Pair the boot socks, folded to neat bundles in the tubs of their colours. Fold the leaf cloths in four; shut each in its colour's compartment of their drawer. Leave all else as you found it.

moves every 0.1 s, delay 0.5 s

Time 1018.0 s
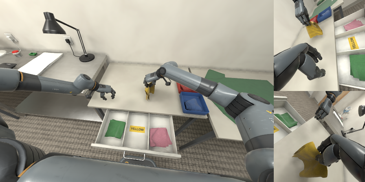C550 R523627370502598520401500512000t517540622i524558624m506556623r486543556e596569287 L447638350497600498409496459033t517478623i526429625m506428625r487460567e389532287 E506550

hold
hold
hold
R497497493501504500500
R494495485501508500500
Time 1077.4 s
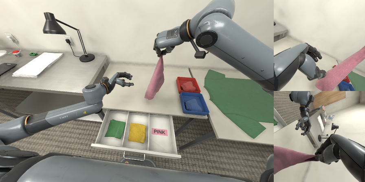C550 R528553354504583556402493516000t515541624i524551625m506548624r486543557e614549274 L490592347591537519521500402041t517482624i526425625m506425625r487460567e380575261 E506550

hold
hold
hold
hold
hold
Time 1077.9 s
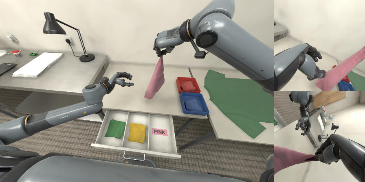C550 R528553354504583556402493516000t515541624i524551625m506548624r486543557e614549274 L490592347591537519521500402041t517482624i526425625m506425625r487460567e380575261 E506550

hold
R500500500500503501500 L500500499500499500500
R500500500500506502500 L500500497500498500500
R500500500499510502500 L500500496500497500500e500502498
R500499500499513502500e500496501 L499501495500496500500e501502498
R499499500499513503500 L499501495500496500500
R499499500499513503500 L500501494500496500500
R499500501499514503500 L501501494500496500500
R499500501499514503500 L501502495500496500500e504512494
R499499501499514503500 L500502495500496500500e505515492
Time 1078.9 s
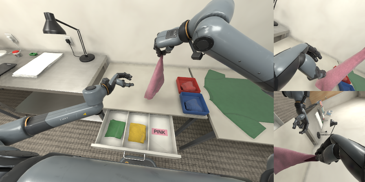C550 R528553354508583555404491527000t516541624i524551625m506548624r486543557e614549274 L489592346590537523524500403041t517482624i526425625m506425625r487460567e380575260 E506550

R499499500499513503500 L500501494500496500500e505514492
R499499500500513503500 L500501494500496500500e504511493
R499500501499514503500 L501500494500496500500
R500500501499514503500 L501501494500496500500
R500500501499514502500 L500501495500496500500
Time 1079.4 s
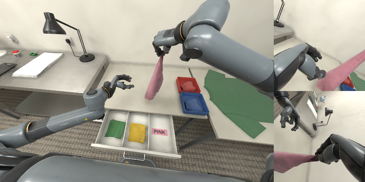C550 R528553354516585550415487551000t516541624i524551625m506548624r486543557e612548276 L489593343588537529532500405041t517482624i526425625m506425625r487460567e381579258 E506550

R499500501499513502500 L500501495500496500500
R499499502499514503500 L501501495500496500500
R499499501500514503500 L501502495500496500500
R500500501500514502500 L501502495500495500500
R500500501501513501500 L502502494500495500500
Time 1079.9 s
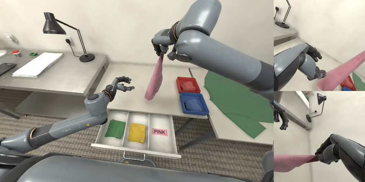C550 R528553354523587543431483571000t516541624i524551625m506548624r486543557e609548280 L489593340586537536539500408041t517482624i526425625m506425625r487460567e383585254 E506550

R500500501501513501500 L502502494500495499500
R499500501501514502500 L502501494500495499500
R499499501502514502500 L503501494500495500500e511516493
R499500501502514501500 L503502494500495500500e514518491
R500500501502514501500 L503502494501495500500e514518490
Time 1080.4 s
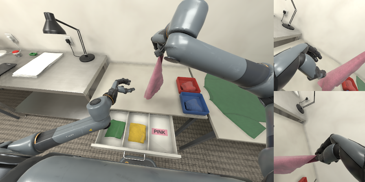C550 R528553355529589535453481586000t516541624i524551625m506548624r486543557e605548285 L490594338582537543546500411041t517482624i526425625m506425625r487460567e386589252 E506550

R500500501501514501500 L503501494501495499500
R500500501501514501500e487494510 L503502494500495499500
R500500501501514501500 L504502495500495500500
R499499501502514501500e489490508 L504501495500495500500
R499500501502514501500e491484506 L504501494500495499500
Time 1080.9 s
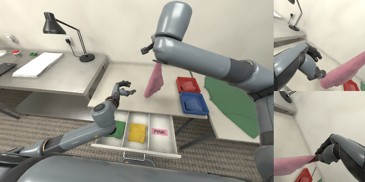C550 R528553355535589530477477595000t516541624i524551625m506548624r486543557e599547290 L491595335578537551555500416041t517482624i526425625m506425625r487460567e391597249 E506550

R500499501502514501500e490482505 L504501494501495499500
R500499501501514501500e490484505 L504501494501495500500
R500500501501513502500e489483504 L505501494500495500500
R499500501501513502500e492474501 L505501495500495499500
R500500501501514501500e490465499 L505501496500495499500
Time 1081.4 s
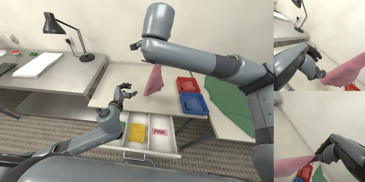C550 R528553356540589522503475597000t516541624i524552625m506548624r486543557e592544294 L492595332573536558562500422041t517482624i526425625m506425625r487460567e397604246 E506550

R500499501501514501500e488464498 L505501496500495500500
R499499500502514501500e486466497 L505501495500496500500
R499499500502514501500e484470497 L505501496501496500500
R500499501501514501500e483473497 L505501496501496500500
R500499501501513501500e481475497 L505501496500496499500
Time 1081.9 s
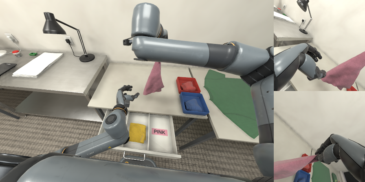C550 R528553356542590514528473592000t517541624i524552625m506547624r486543557e587533296 L494596329567534565570500428041t517482624i526425625m506425625r487460567e404609245 E506550

R500500500501513500500e480477497 L506501496500496499500
R500500500501514500500e479480497 L506501496500495500500
R500499501501514500500e478482497 L506500496500495500500
R500499501501514500500e478484496 L506500496501496500500
R500500500502514501500e479486496 L507500496501496500500
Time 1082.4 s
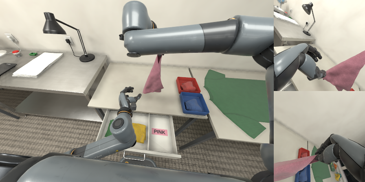C550 R528553356543590505551471581000t517541624i524552625m506548624r486543557e579516295 L497597327562534571575500434041t517482624i526425625m506425625r487460567e411613245 E506550

R500499500502514501500e479487496 L507501497500496500500
R500499501501513500500e478489497 L507501497500496500500
R500499501501514500500e477491497 L507501497500496499500
R500500501501514500500e477493497 L507500497501496499500
R500500501501514500500e477494496 L507500497501496500500
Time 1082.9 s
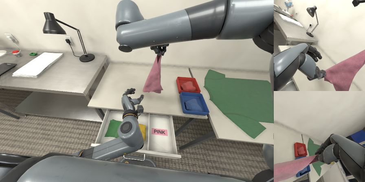C550 R528553356543590495571470564000t517541624i524552625m506547624r486543557e567505293 L500597325556533576581500441041t517482624i526425625m506425625r487460567e418616245 E506550

R500500500501514500500e477496496 L508500496500496500500
R500499500502514500500e477497496 L508501496500496500500
R501499500502513501500e477498496 L508500497500496500500
R500499501501512501500e478499496 L507500497500496500500
R500500501501511500500e479501497 L506500498501497500500
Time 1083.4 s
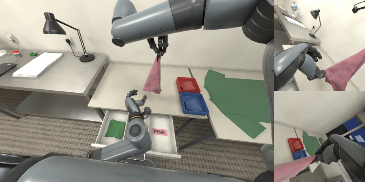C550 R528553356540591487585469543000t517541624i524552625m506547624r486543557e555500292 L503598324550532581585500447041t517482624i526425625m506425625r487460567e426619245 E506550

R500500500501508500500e483501497 L506500499501498499500
R500500500501506500500 L504501499500498499500
Re493501499
hold
hold
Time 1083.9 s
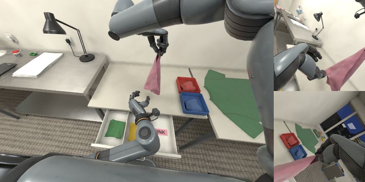C550 R528553357535591479593469520000t517541624i524552625m506547624r486543557e543499290 L507598322543531584589500454041t517482624i526425625m506425625r487460567e434620245 E506550

hold
R500499500
hold
hold
hold
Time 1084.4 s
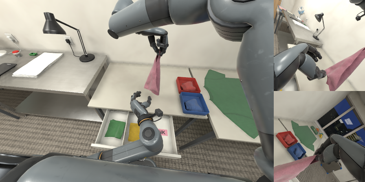C550 R528553357533592478594469513000t517541624i524552625m506547624r486543557e537499289 L509598322542531585590500456041t517482624i526425625m506425625r487460567e437621245 E506550

hold
hold
hold
hold
R500501500498500500500
R501502499496499501500
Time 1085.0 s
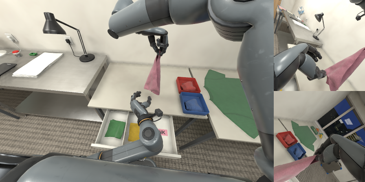C550 R528553357533592478594469513000t517541624i524552625m506547624r486543557e537499289 L509598322542531585590500456041t517482624i526425625m506425625r487460567e437621245 E506550

R501504499495498502500
R502504499494498502500
R502504499494498502500e499502501
R501504499493498502500e498502501
R501504499493498502500e498503501
R501505498493498502500e500503502
R501505499493498502500e500504502
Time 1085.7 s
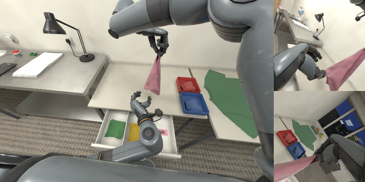C550 R528554356533591474594471516000t517541624i524552625m506547624r486543557e538500289 L509598322542531585590500456041t517482624i526425625m506425625r487460567e437621245 E506550

R502504499493498502500e499503501
R502505499493498502500e499503500
R501505498494498502500e499502501
R501505499494498502500e499503502
R502504499493497502500e499503502
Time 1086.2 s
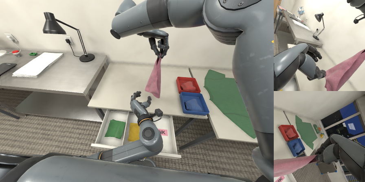C550 R529556355531588464594477523000t516541624i524552625m506547624r486543557e538501290 L509598322542531585590500456041t517482624i526425625m506425625r487460567e437621245 E506550

R502504499493498502500e499504501
R501503499495498502500e499503501
R500503499496499501500
R500501499497499501500
hold
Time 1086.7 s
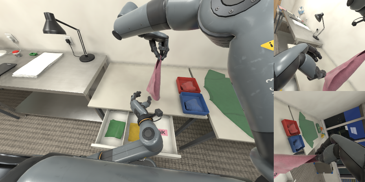C550 R530559354529584455594483529000t516541624i524552625m506547624r486543557e537503291 L509598322542531585590500456041t517482624i526425625m506425625r487460567e437621245 E506550

R501500500
hold
hold
hold
hold
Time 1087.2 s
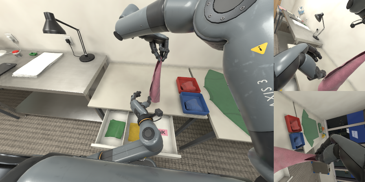C550 R530560354528580448594489533000t516541624i524552625m506548624r486543557e537505292 L509597322542531585590500456041t517482624i526425625m506425625r487460567e437621245 E506550

hold
hold
hold
hold
hold
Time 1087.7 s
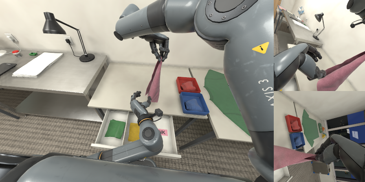C550 R530560354528580448594489534000t516541624i524552625m506548624r486543557e537505292 L509597322542531585590500456041t517482624i526425625m506425625r487460567e437621245 E506550

hold
hold
hold
hold
hold
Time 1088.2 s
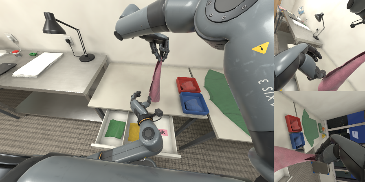C550 R530560354528580448594489534000t516541624i524552625m506548624r486543557e537505292 L509597322542531585590500456041t517482624i526425625m506425625r487460567e437621245 E506550

hold
hold
hold
hold
hold
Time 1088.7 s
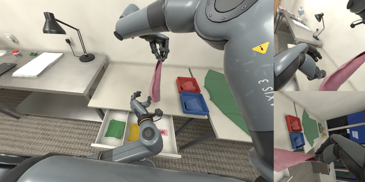C550 R530560354528580448594489534000t516541624i524552625m506548624r486543557e537505292 L509597322542531585590500456041t517482624i526425625m506425625r487460567e437621245 E506550

hold
hold
hold
hold
hold
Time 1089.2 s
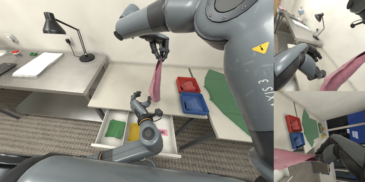C550 R530560354528580448594489534000t516541624i524552625m506548624r486543557e537505292 L509597322542531585590500456041t517482624i526425625m506425625r487460567e437621245 E506550

hold
hold
hold
hold
hold
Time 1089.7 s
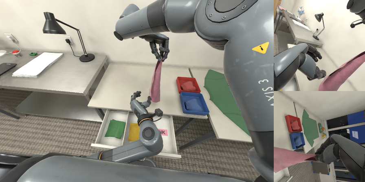C550 R530560354528580448594489534000t516541624i524552625m506548624r486543557e537505292 L509597322542531585590500456041t517482624i526425625m506425625r487460567e437621245 E506550

hold
hold
hold
hold
hold
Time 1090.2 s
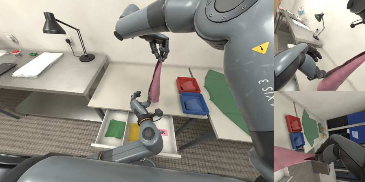C550 R530560354528580448594489534000t516541624i524552625m506548624r486543557e537505292 L509597322542531585590500456041t517482624i526425625m506425625r487460567e437621245 E506550

hold
hold
hold
hold
hold
hold
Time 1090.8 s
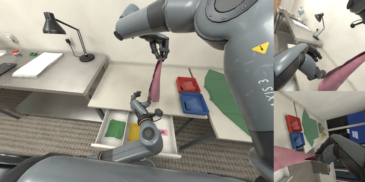C550 R530560354528580448594489534000t516541624i524552625m506548624r486543557e537505292 L509597322542531585590500456041t517482624i526425625m506425625r487460567e437621245 E506550

hold
hold
hold
hold
hold
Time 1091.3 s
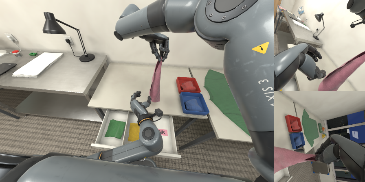C550 R530560354528580448594489534000t516541624i524552625m506548624r486543557e537505292 L509597322542531585590500456041t517482624i526425625m506425625r487460567e437621245 E506550

hold
hold
hold
hold
hold
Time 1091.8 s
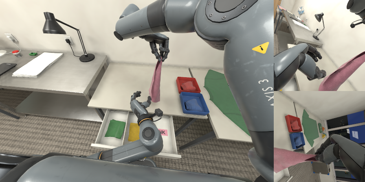C550 R530560354528580448594489534000t516541624i524552625m506548624r486543557e537505292 L509597322542531585590500456041t517482624i526425625m506425625r487460567e437621245 E506550

hold
hold
hold
hold
hold
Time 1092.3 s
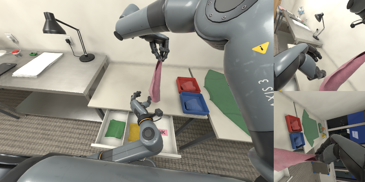C550 R530560354528580448594489534000t516541624i524552625m506548624r486543557e537505292 L509597322542531585590500456041t517482624i526425625m506425625r487460567e437621245 E506550

hold
hold
hold
hold
hold
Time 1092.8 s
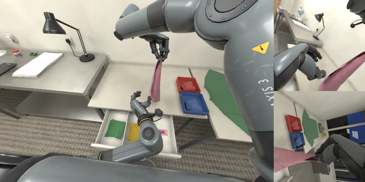C550 R530560354528580448594489534000t516541624i524552625m506548624r486543557e537505292 L509597322542531585590500456041t517482624i526425625m506425625r487460567e437621245 E506550

hold
hold
hold
hold
L502505500499498501500t500499500i500501500m500501500
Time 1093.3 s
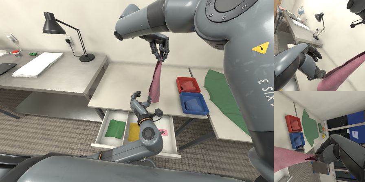C550 R530560354528580448594489534000t516541624i524552625m506548624r486543557e537505292 L509597322542531585590500456041t517482624i526425625m506425625r487460567e437621245 E506550

L505510500498496501500t500497500i500503500m500503500
L507515502497495502500t500494500i500502500m500502500
L508518504496494502500t500497500i500502500m500502500
L509518506495493502500t500497500i500502500m500502500
L509517507495493502500t501493498i500505499m500505499r500500498
L508514509496494501500t500500499i500501500m500501500r500501500
L506512510497495501500t500495499i500502499m500502499r500500499
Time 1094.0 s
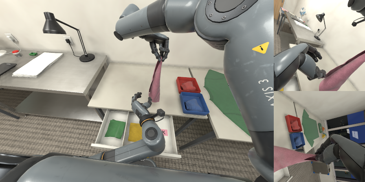C550 R530560354528580448594489534000t516541624i524552625m506548624r486543557e537505292 L510600322538533586591500459037t517480624i526426625m506426625r487460567e439621245 E506550

L505509510498496501500t499502501i500501501m500501501r500500501
L503506508498497500500t500498500i500501500m500502500
Lt501492498i500505499m500505499r500500498
Lt500501500i500501500m500501500r500500501
Lr500500501
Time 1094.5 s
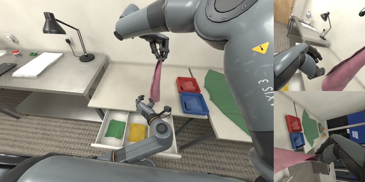C550 R530560354528580448594489534000t516541624i524552625m506548624r486543557e537505292 L514610326527540588596500471028t517475623i526430624m506430624r487460566e449621245 E506550

L500500500i500498501m500498501
Lt500502501
hold
hold
hold
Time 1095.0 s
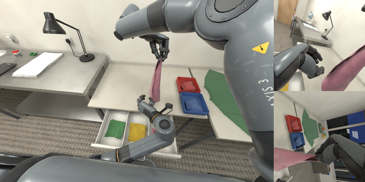C550 R530560354528580448594489534000t516541624i524552625m506548624r486543557e537505292 L515612329523542587597500474022t517471622i525433624m506433624r487460566e453620246 E506550

hold
hold
hold
hold
hold
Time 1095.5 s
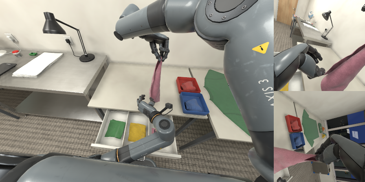C550 R530560354528580448594489534000t516541624i524552625m506548624r486543557e537505292 L515612329523542587597500474027t517475624i525431625m506432625r487460567e453620246 E506550

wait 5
L502501502
L503502505t500499500i500501500m500501500e502498506
L505503507e502498511
L505504509e502498513
L505504510t500499500i500501500m500501500e502498514
L504504510e502497513
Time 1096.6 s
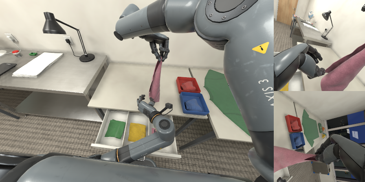C550 R530560354528580448594489534000t516541624i524552625m506548624r486543557e537505292 L515612329523542587597500474027t517475624i525431625m506432625r487460567e453620246 E506550

L503505510t500495499i500503499m500502499r500500499e502497510
L503505510t500499500i500501500m500501500r500499500e502498507
L503505510t500496499i500502499m500502499r500500499e502498509
L502505510t500501500i500501500m500501500r500500501e501498511
L501504509t500497500m500501500r500501500e500498509
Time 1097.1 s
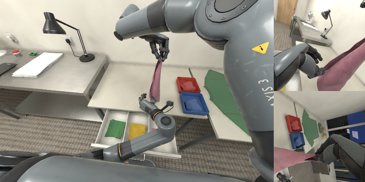C550 R530560354528580448594489534000t516541624i524552625m506548624r486543557e537505292 L517614333523542588597500474024t517474624i525433625m506433625r487460567e454619252 E506550

L501503508t501492498i500503499m500503499r500500497
L501502506t501487496i500506498m500506498r500500497
L501502505t500504501i500499501m500499501r500500501
Lt499508502
hold
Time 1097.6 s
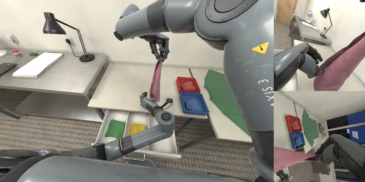C550 R530560354528580448594489534000t516541624i524552625m506548624r486543557e537505292 L519617339523542588597500474019t517471623i525435624m506435624r487460567e455618257 E506550

hold
hold
hold
hold
hold
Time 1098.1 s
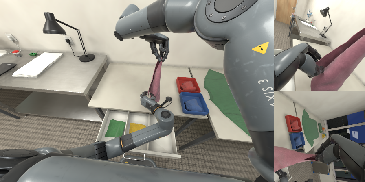C550 R530560354528580448594489534000t516541624i524552625m506548624r486543557e537505292 L519618342523542587597500474018t517470623i525436625m506436625r487460566e456618259 E506550

hold
hold
hold
hold
hold
